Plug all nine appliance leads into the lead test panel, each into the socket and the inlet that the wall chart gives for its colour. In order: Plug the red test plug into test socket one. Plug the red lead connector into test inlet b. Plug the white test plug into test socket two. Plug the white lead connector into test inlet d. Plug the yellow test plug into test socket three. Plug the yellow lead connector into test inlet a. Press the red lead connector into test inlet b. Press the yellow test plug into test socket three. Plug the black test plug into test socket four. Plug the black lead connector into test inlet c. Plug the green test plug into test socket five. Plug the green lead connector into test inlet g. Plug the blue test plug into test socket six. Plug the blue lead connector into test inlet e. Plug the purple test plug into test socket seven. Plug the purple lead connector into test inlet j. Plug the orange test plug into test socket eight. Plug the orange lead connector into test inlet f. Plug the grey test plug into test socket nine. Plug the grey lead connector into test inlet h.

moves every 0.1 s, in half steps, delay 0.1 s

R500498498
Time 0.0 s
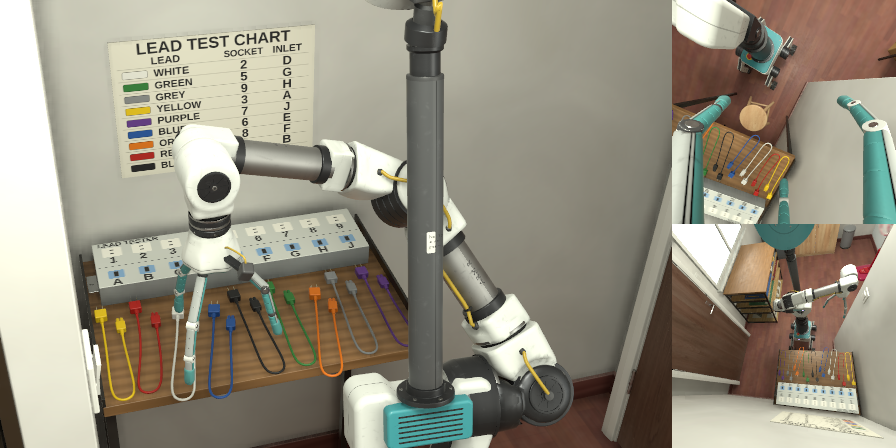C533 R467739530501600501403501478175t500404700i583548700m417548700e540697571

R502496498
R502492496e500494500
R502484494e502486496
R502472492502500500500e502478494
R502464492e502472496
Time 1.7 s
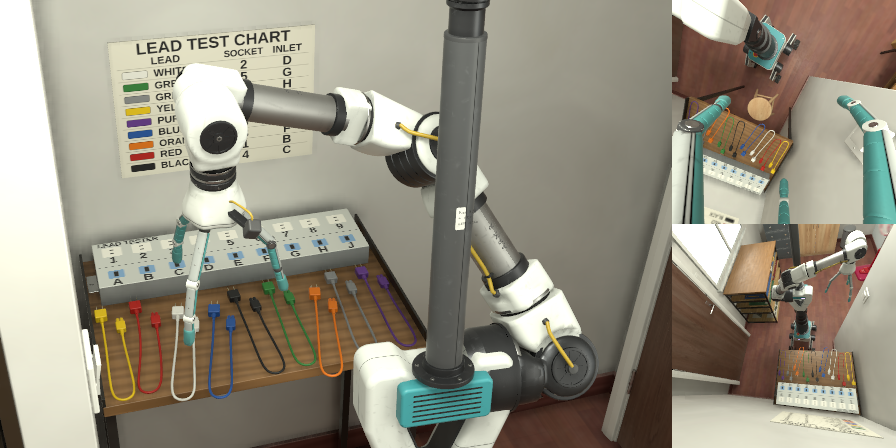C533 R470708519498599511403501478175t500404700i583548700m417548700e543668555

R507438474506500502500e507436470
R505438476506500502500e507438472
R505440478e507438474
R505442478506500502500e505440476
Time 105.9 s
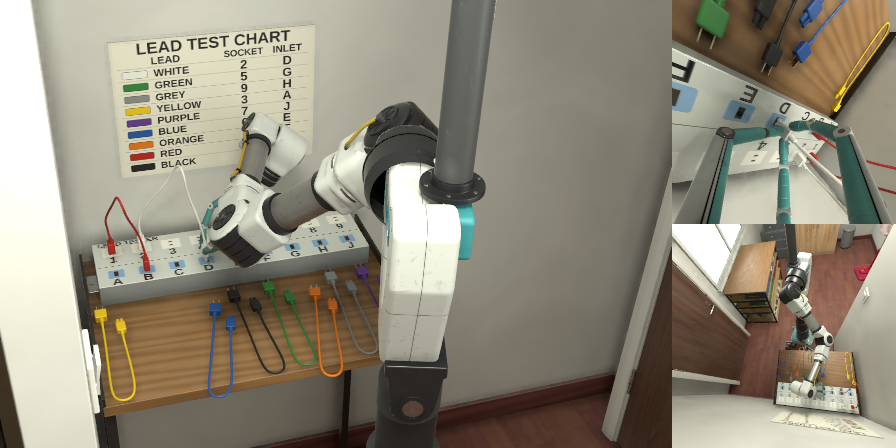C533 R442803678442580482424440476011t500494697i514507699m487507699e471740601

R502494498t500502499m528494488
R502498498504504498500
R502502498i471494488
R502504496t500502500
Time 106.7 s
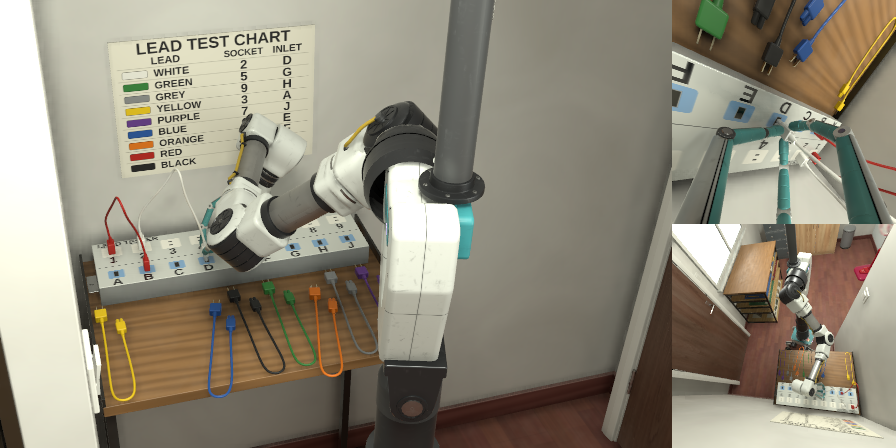C533 R442803678443581486422442476012t500494697i514507699m487507698e470740598

hold
hold
R500504498i470494488m528492489
Ri470495488
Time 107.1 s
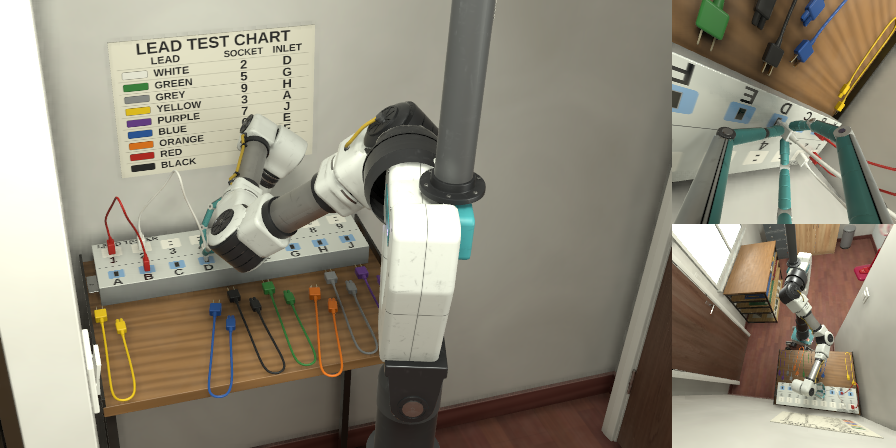C533 R443804678443581486423441476012t500494697i514507699m488508698e470741598

hold
hold
hold
hold
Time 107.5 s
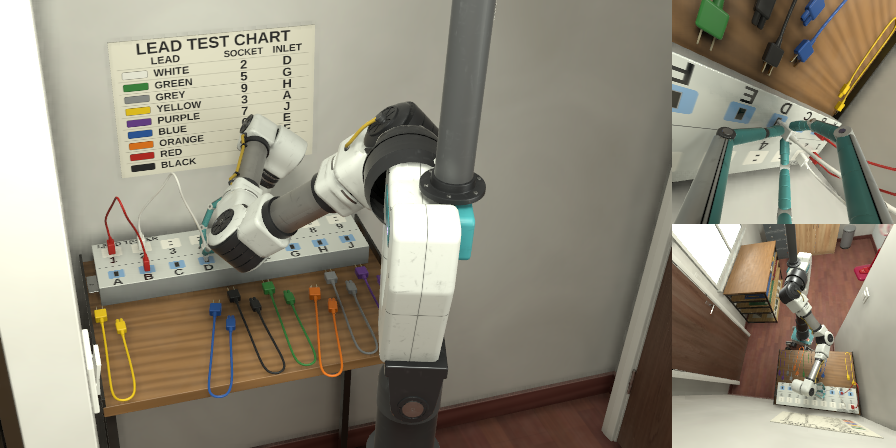C533 R443804678443581486423441476012t500494697i514508699m488508698e470741598

R500496498
R500492498498500500500
R502492498494504500500
R504494498490506502500
R504496496
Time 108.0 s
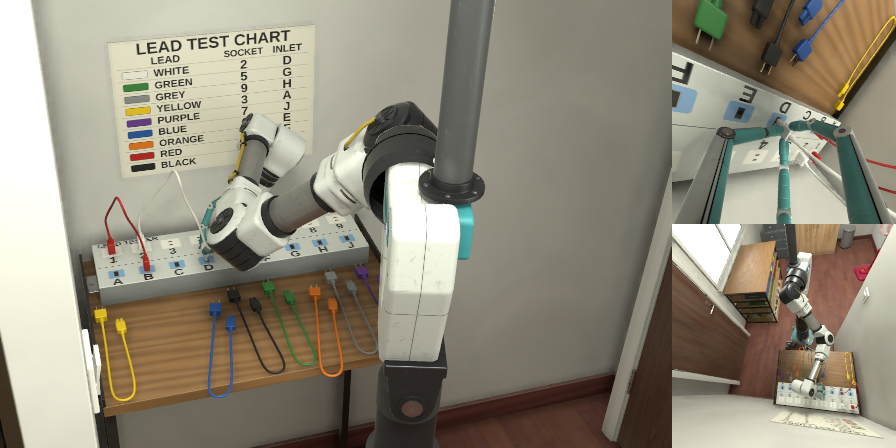C533 R442803678443581485422441478012t500493697i514507699m487507698e470740599

R504498496
R502500498
R502502498
R502504498
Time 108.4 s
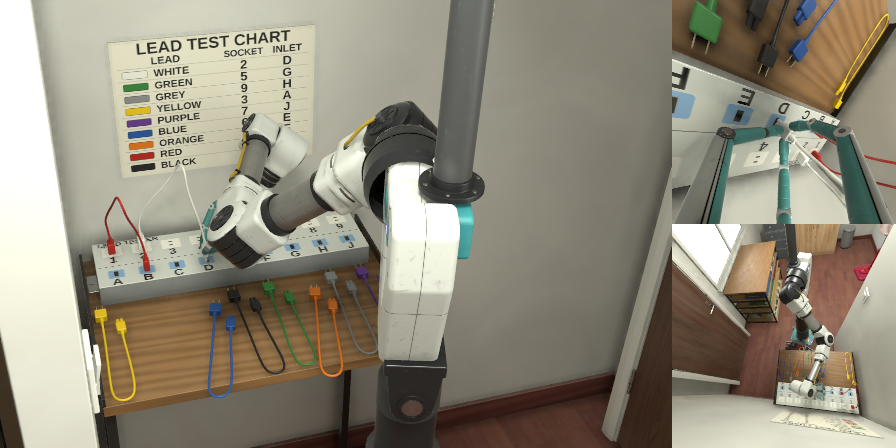C533 R442803678442580483422440481012t500493697i514507699m487507698e470740600

R502506498e500496508
R502508498
hold
R500508498
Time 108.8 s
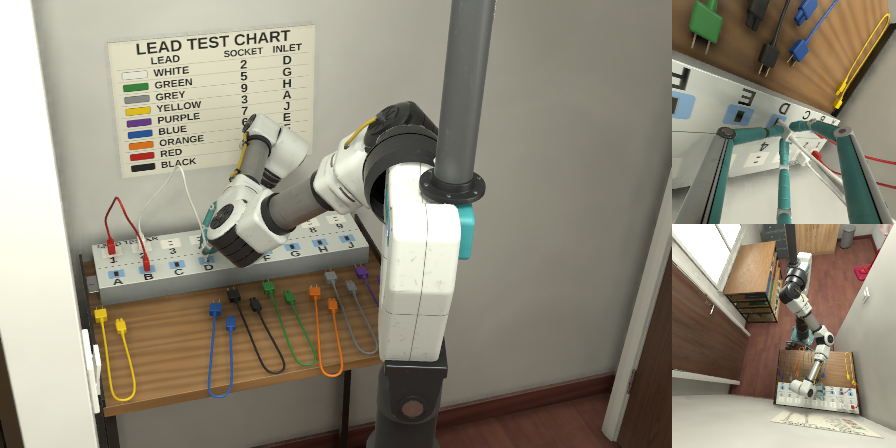C533 R443804678442580484423440481012t500494697i514508699m487508698e470739600

hold
hold
hold
hold
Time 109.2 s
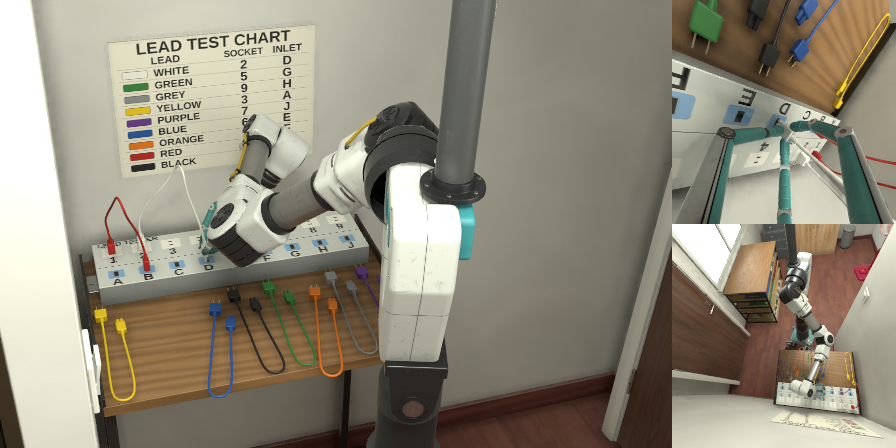C533 R443804678442580484423439481012t500494697i514509699m488508698e470739600

hold
hold
R502500498
R504494498
R504492500
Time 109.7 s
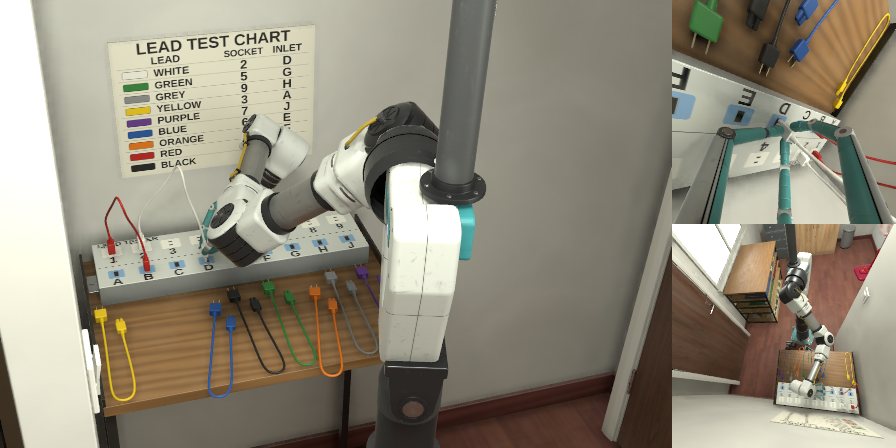C533 R443804678442580484423440481012t500494697i514509699m488508698e470739600

R504494500
hold
hold
R504498498i471493489
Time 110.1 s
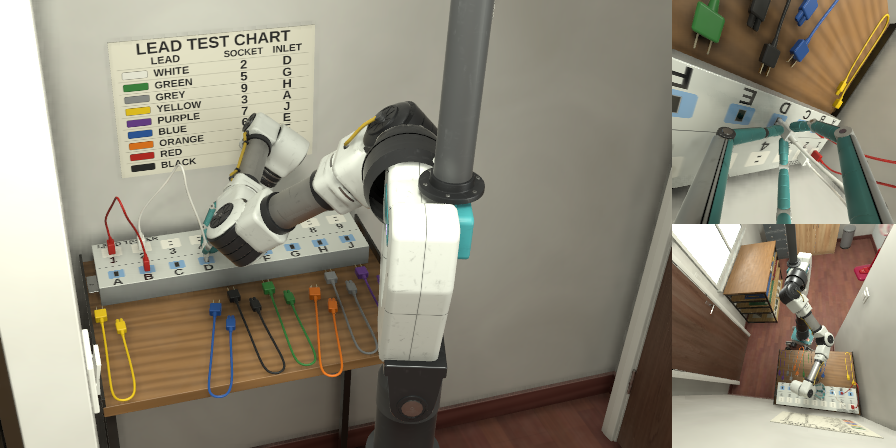C533 R443803678442580483422440481012t500493697i514508698m487507698e470739600

R504500496
R502502496
R502502496500502500500
R502504498
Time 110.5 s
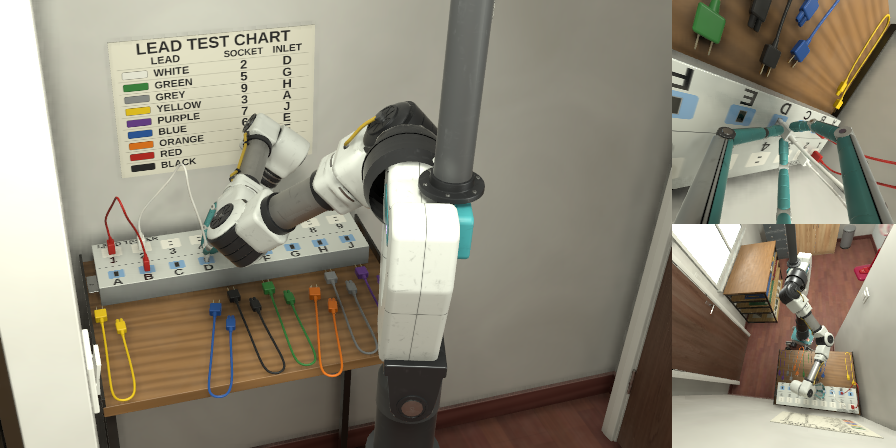C533 R443804678442580484422440481012t500493697i514508698m487507698e470739600

R504504498
R504504498
hold
hold
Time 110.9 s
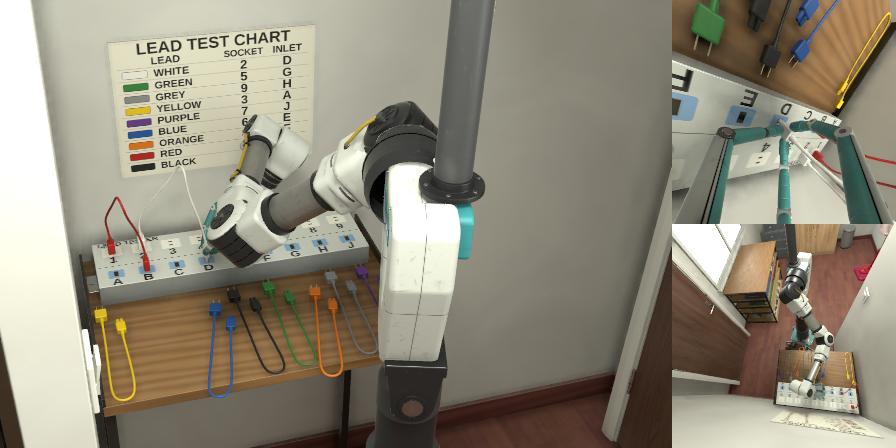C533 R443804678442580484422440482012t500494697i514508698m487508698e470739600

hold
hold
R502506498
R502510496
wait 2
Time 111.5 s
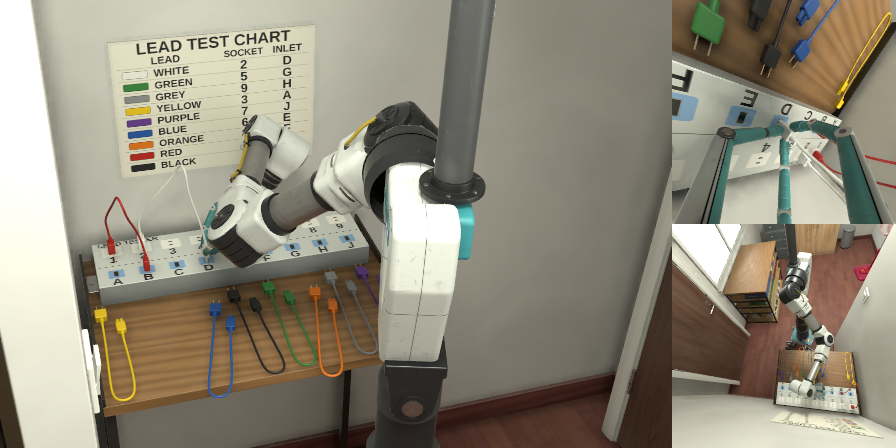C533 R443804678442580484422440482012t500494697i514508698m487508698e470740600

Rt501500500
hold
hold
R500506498t501507498i459487481m538486482
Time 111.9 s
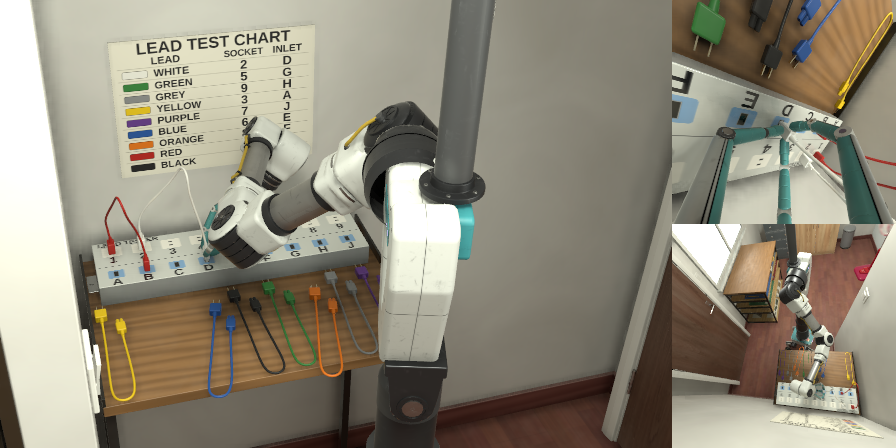C533 R443805678442580484422440482012t500494697i514508698m487508698e470740600

R500510498t501508497i458486480m539485481
R500514498i459487481m540485480
R500518498i461489482m538487482
R500520498
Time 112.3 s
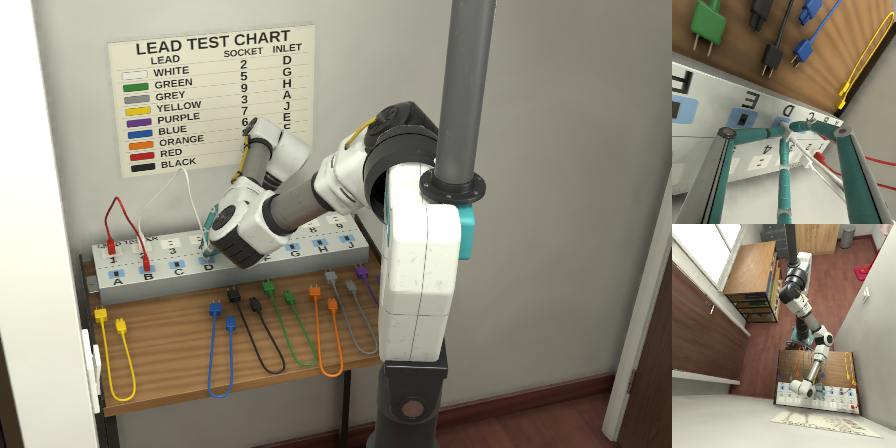C533 R443806678442580484422440482011t500496696i514508698m487508698e470740600

R500524498t501505498
R500524496
R500522496
Rt500513493i467480484m531479484
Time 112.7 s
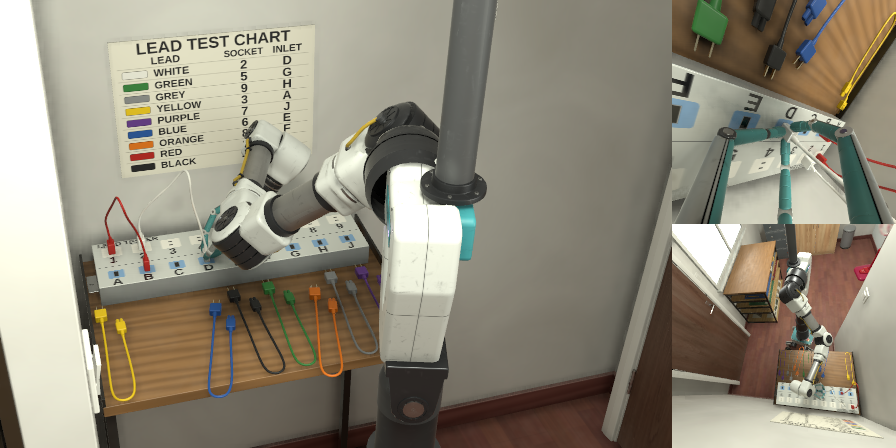C533 R443807678441579484423439482011t500497695i514509698m488510698e471741601

hold
R498510498m532480484
R498496496t500508497i466484484m533483484
R498490496m533484484
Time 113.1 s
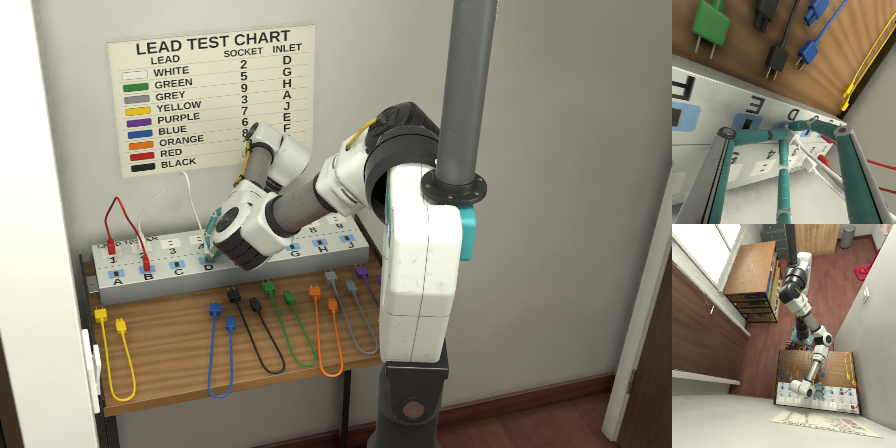C533 R443808678442580484422439482007t500500692i514506698m487506698e472741601

R498486496i465486485
Ri465487485m534486485
hold
R500492498
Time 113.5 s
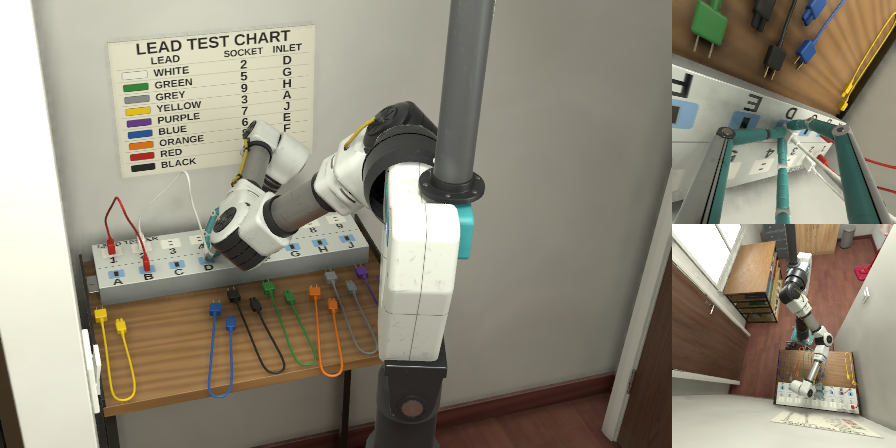C533 R443808678442580484422440482007t500498694i514504698m487504698e471741600

R500496498
Ri465490484m534489484
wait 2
Rt500505498i481495493m518494493
Rt500499500i500499500m500499500
Ri501500500m499500500
Rt500499500i501501500m499501500
Rt500499500i501502500m499502500
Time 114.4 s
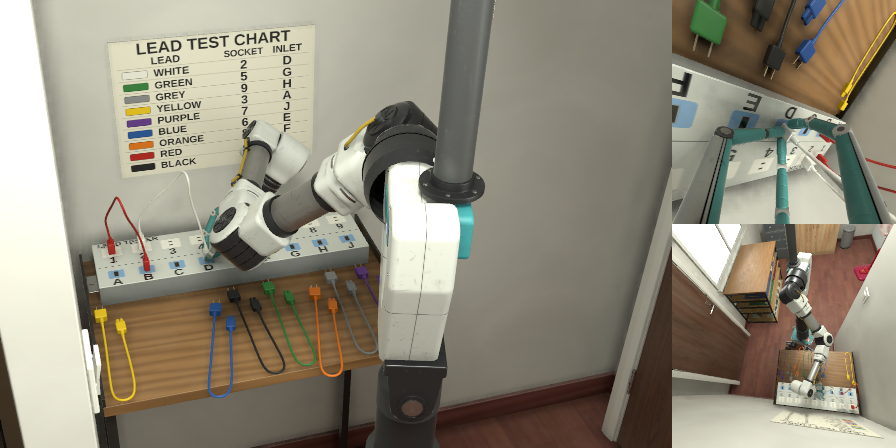C533 R443807678442580484422440482012t500495694i517504699m485504699e471741600

Rt500498500i501502500m498502500
Rt500496500i503503500m497502500
Ri502502500m498501500
Rt500497501i500501500m499501500
Rt500494503i499502500m500502500
Rt500491504m499503501e512510508
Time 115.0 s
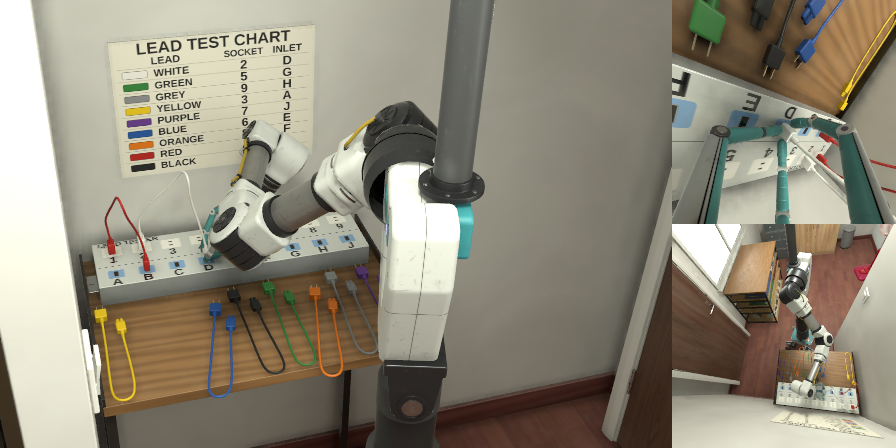C533 R443808678442580484422440482019t500491694i519507699m483507699e471741600

Rt500492503i500503500e536534501
Rt500492502e560556497
Rt500492503m500501500e580570496
Rt500491503e590570500
